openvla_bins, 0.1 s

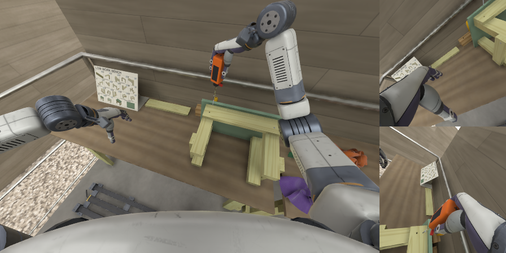R 110 -220 509, -12 55 83, -68 -65 33, 38, tips 11 17 128, 20 69 129, -4 69 135, -10 43 56, -22 42 51. L -292 11 540, 0 62 79, -25 76 -60, 96, tips 15 12 123, 21 -106 124, 4 -107 125, -13 -107 121, -28 -104 102. Base. Head 0 52. Camera 786, 0 -62 -79

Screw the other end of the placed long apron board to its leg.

125 132 129 128 126 125 59 128 128 128 128 128 128 128 128 128 128 128 128 128 128 128 128 128 128 128 128 128 253 128 128 128 128 128 128 128 128 128 128 128 128 128 128 128 128 128 128 128 128
